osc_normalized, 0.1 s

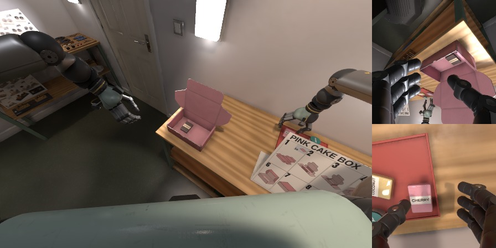R 484 -624 922, 0 1 -100, 69 73 1, 70, tips 0 -45 145, 23 43 147, 0 43 147, -23 43 147. L 495 194 1091, -7 -50 -86, 100 1 -9, 39, tips 0 30 145, 23 -28 147, 0 -28 146, -23 -28 146. Base. Head -4 54. Camera 128 -6 1504, 59 -4 -81, -7 -100 0

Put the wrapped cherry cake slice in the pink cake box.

[-0.009, -0.081, -0.061, 0.000, 0.000, 0.000, -0.13, 0.000, 0.000, 0.000, 0.000, 0.000, 0.000, 0.000, 0.000, 0.000, 0.000, 0.000, 0.000, 0.000, -0.002, 0.001, 0.000, 0.000, 0.000, 0.37, 0.000, 0.000, 0.000, 0.000, 0.000, 0.000, 0.000, 0.000, 0.000, 0.000, 0.000, 0.000, 0.000, 0.000, 0.000, 0.000, 0.000]
